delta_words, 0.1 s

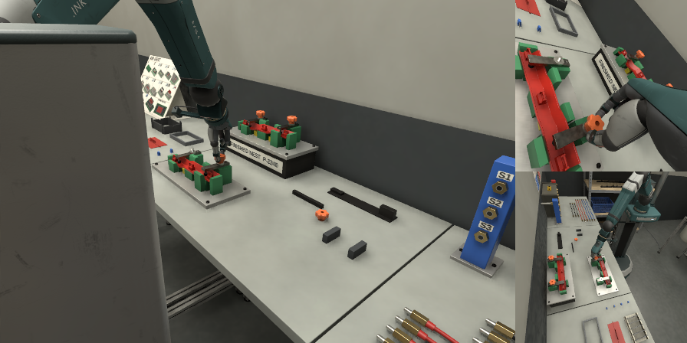R -98 356 884, 0 100 0, 28 0 96, 12, tips 14 28 124, 16 67 125, 7 43 72. Base. Camera 445, 1 42 91, 100 -3 0

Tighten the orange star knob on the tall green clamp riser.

R up 1 tipaway 0 open 1t503498500i498503500m500500500 B500500500
